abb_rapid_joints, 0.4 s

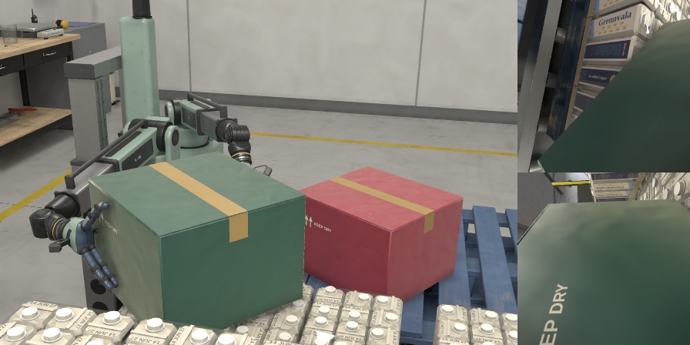R joints 93 84 171 92 -75 83, 249 -832 970, 95 -31 1, 1 -2 -100, 126, tips 0 -101 126, 12 102 129, -12 106 126. L joints -54 96 170 6 -55 158, 468 -448 916, 32 -59 -74, 15 -74 65, 126, tips 0 96 131, 12 -102 129, -12 -102 129. Torso joints 521. Camera 909 -1979 1627, -24 91 -35, 97 26 0
T_ROB_R: MoveAbsJ [93.1,83.7,171.1,92.4,-74.9,82.6], vmax, fine, tool0;
T_ROB_R: g_MoveTo 126.1;
T_ROB_R: Set_thumb [0.0,-101.4,125.8];
T_ROB_R: Set_index [11.5,101.8,128.9];
T_ROB_R: Set_middle [-11.5,105.6,125.8];
T_ROB_L: MoveAbsJ [-54.3,96.4,170.3,5.9,-55.0,158.4], vmax, fine, tool0;
T_ROB_L: g_MoveTo 126.1;
T_ROB_L: Set_thumb [0.0,95.7,130.7];
T_ROB_L: Set_index [11.5,-102.3,128.7];
T_ROB_L: Set_middle [-11.5,-101.9,128.9];
Set_torso [521.4];

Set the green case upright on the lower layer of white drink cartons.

T_ROB_R: MoveAbsJ [89.2,83.2,235.8,95.9,-71.4,85.9], vmax, fine, tool0;
T_ROB_R: Set_thumb [0.0,-101.9,125.2];
T_ROB_R: Set_index [11.5,101.3,129.1];
T_ROB_R: Set_middle [-11.5,99.2,130.8];
T_ROB_L: MoveAbsJ [-57.6,96.0,257.5,2.7,-57.1,157.3], vmax, fine, tool0;
T_ROB_L: Set_thumb [0.0,109.6,118.8];
T_ROB_L: Set_index [11.5,-102.5,128.5];
T_ROB_L: Set_middle [-11.5,-101.4,128.9];
